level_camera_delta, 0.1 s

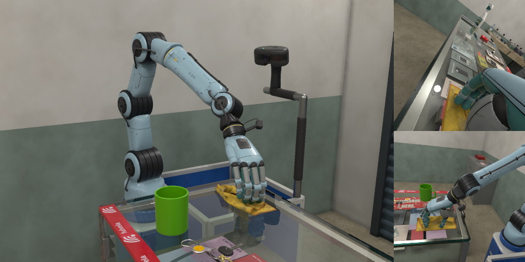R 151 450 1066, 2 100 -7, 32 -7 -95, 51, tips 18 21 148, 25 90 149, 5 91 149, -15 91 145, -32 93 130. Camera 1370, 0 25 97, 100 0 0

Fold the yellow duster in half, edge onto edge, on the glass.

R500502497500500500510t501492500i500507500m500506500r500506500l500506500
